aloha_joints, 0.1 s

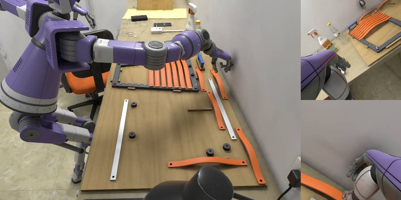R joints 112 41 -82 56 46 -60 60, 733 -390 873, 11 -7 -99, 82 -55 13, 32, tips 15 24 124, 24 70 125, 6 70 125, -10 40 66. L joints 100 125 -62 135 122 -53 -28, 304 356 985, 0 0 -100, -82 57 0, 96, tips 15 12 123, 21 -106 124, 4 -106 125, -13 -107 122. Torso joints 348. Base. Camera -129 -1056 1479, 43 67 -61, 83 -56 -3
[1.739, 2.189, -1.086, 2.353, 2.132, -0.933, -0.494, 1.00, 0.015, 0.012, 0.123, 0.021, -0.106, 0.124, 0.004, -0.106, 0.125, -0.013, -0.107, 0.122, 1.955, 0.717, -1.427, 0.977, 0.798, -1.042, 1.039, 0.33, 0.015, 0.024, 0.124, 0.024, 0.070, 0.125, 0.006, 0.070, 0.125, -0.010, 0.040, 0.066, 0.348, 0.000, 0.000, 0.000]

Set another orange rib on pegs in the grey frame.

[1.736, 2.187, -1.083, 2.352, 2.130, -0.934, -0.492, 1.00, 0.015, 0.012, 0.123, 0.021, -0.106, 0.124, 0.004, -0.106, 0.125, -0.013, -0.107, 0.122, 1.954, 0.717, -1.426, 0.976, 0.798, -1.040, 1.040, 0.33, 0.015, 0.024, 0.124, 0.024, 0.070, 0.125, 0.006, 0.071, 0.125, -0.010, 0.040, 0.066, 0.348, 0.002, -0.001, 0.015]
